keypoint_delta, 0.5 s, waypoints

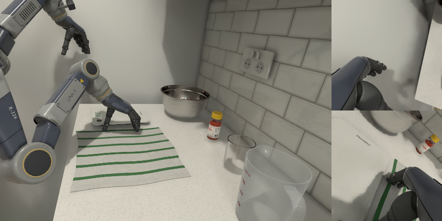R -130 357 705, 1 100 0, 95 -1 32, 96, tips 15 -9 124, 21 102 125, 4 103 125, -13 103 122, -28 101 103. L -358 131 905, 0 100 0, -48 0 -88, 96, tips 15 12 123, 21 -106 124, 4 -106 125, -13 -107 122, -28 -104 102. Camera 371, 4 36 93, 99 -11 0

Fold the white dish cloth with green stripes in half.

R500486500522500507478500492t500512500i500489500m499486500r500486500l501481506 L516500468493501531503499477t500485501i500515501m500514500r500514500l500510505
